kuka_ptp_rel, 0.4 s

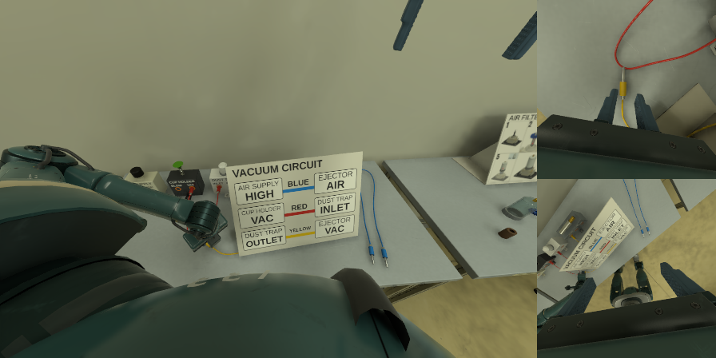R joints 147 8 -126 64 -31 100 -138, 451 -69 562, 0 0 -100, 0 -100 0, 110. L joints 56 70 -102 134 -142 84 146, 268 317 56, 11 30 -95, 94 -35 0, 30. Torso joints 493. Base. Head 24 46. Camera 103 33 603, 64 28 -72, 40 -92 0

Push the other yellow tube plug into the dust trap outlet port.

L: PTP_REL {A1 -2.56, A2 3.04, A3 1.89, A4 -5.51, A5 5.62, A6 -10.65, A7 2.34}
